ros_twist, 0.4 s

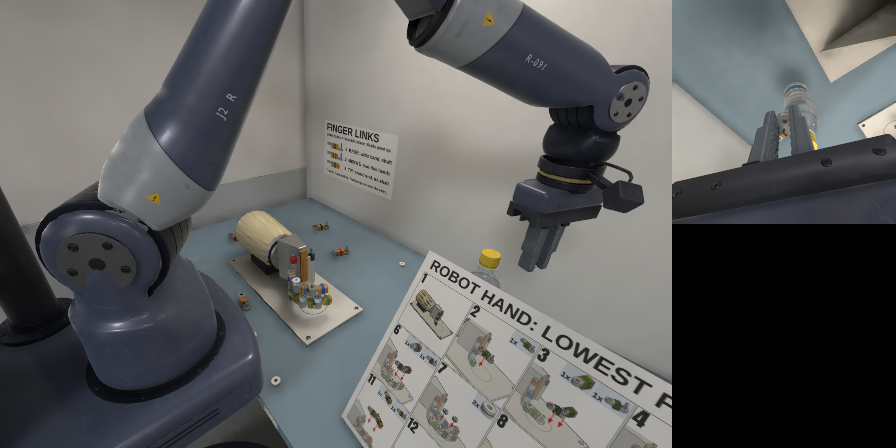R 514 -285 253, 1 0 -100, -92 40 -1, 14. Base. Camera 37 -369 500, 60 66 -46, 75 -66 3

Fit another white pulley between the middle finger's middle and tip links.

twist: {linear: {x: -0.084, y: 0.267, z: -0.002}, angular: {x: 0.00, y: -0.01, z: 0.14}}
gripper: {position: 0.000}
cmd_vel: {linear: {x: 0.000, y: 0.000}, angular: {z: 0.000}}
